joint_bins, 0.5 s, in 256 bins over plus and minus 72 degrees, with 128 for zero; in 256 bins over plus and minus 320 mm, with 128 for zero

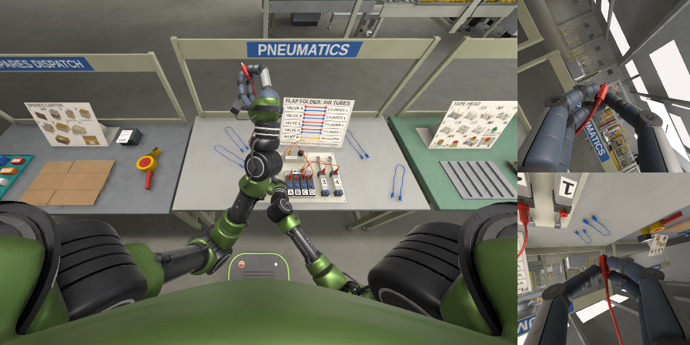R joints -34 -19 113 -52 -48 -45, 496 -10 206, 70 56 -45, -58 81 9, 9, tips 0 -14 145, 12 13 147, -12 13 146. L joints -43 10 133 -89 -25 -162, 534 24 685, 92 33 21, -2 -51 86, 0, tips 0 8 143, 12 -14 147, -12 -3 144. Torso joints 798. Base. Head 0 60. Camera 99 -1 937, 50 0 -87, 0 -100 0

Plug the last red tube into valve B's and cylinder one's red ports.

128 128 128 128 128 128 0 128 133 125 128 124 126 128 125 126 128 128 128 128 128 128 0 128 128 128 128 128 128 128 128 128 128 128 128 128 128 128
